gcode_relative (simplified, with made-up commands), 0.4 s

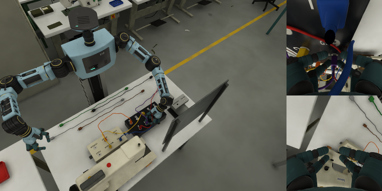R 389 -522 297, 21 15 -97, -57 82 0, 20, tips 19 -19 109, 19 18 108, -19 21 131, -19 -21 131. L 568 117 85, -5 -59 -80, 100 -1 -5, 24, tips 19 20 109, 19 -20 109, -19 -13 130, -19 13 129. Base. Camera 959 -329 1306, -41 38 -83, 61 79 6

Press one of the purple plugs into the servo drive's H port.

T1 G91 G1 X0.0 Y0.0 Z0.0 A0.0 B0.0 C0.0 S20.7
T2 G91 G1 X0.4 Y-0.5 Z-1.9 A0.0 B0.0 C0.0 S23.4
